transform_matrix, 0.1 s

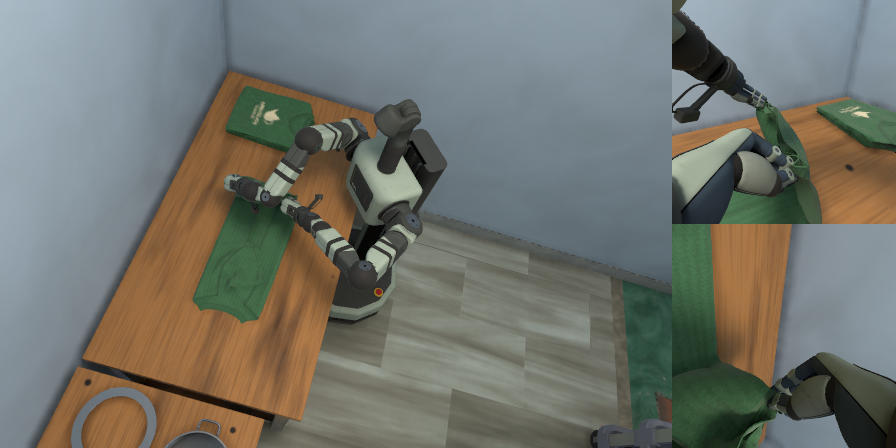R 518 -228 183, -45 -56 -69, 86 -49 -16, 0, tips 12 33 105, 18 44 106, 3 43 107, -11 39 102. L 351 -89 179, -44 -54 -71, -78 62 1, 0, tips 11 -36 104, 18 -40 105, 4 -36 103, -11 -39 103. Base. Camera 801 699 1693, -32 -37 -87, -90 41 16
right matrix: 0.249 0.857 -0.450 0.518 0.666 -0.489 -0.563 -0.228 -0.703 -0.160 -0.693 0.183; gripper: 0.000; thumb: 0.012 0.033 0.105; index: 0.018 0.044 0.106; middle: 0.003 0.043 0.107; ring: -0.011 0.039 0.102
left matrix: -0.439 -0.782 -0.442 0.351 -0.561 0.623 -0.545 -0.089 0.702 0.009 -0.712 0.179; gripper: 0.000; thumb: 0.011 -0.036 0.104; index: 0.018 -0.040 0.105; middle: 0.004 -0.036 0.103; ring: -0.011 -0.039 0.103
base: 0.000 0.000 0.000

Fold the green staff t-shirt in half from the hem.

right matrix: 0.249 0.857 -0.451 0.518 0.665 -0.490 -0.564 -0.227 -0.705 -0.159 -0.692 0.183; thumb: 0.019 0.075 0.076; index: 0.015 0.017 0.090; middle: 0.005 0.026 0.097
left matrix: -0.439 -0.783 -0.442 0.352 -0.562 0.622 -0.545 -0.088 0.701 0.009 -0.713 0.179; thumb: 0.020 -0.074 0.077; index: 0.014 -0.015 0.089; middle: 0.005 -0.027 0.097; ring: -0.011 -0.038 0.103
base: 0.036 0.046 0.001
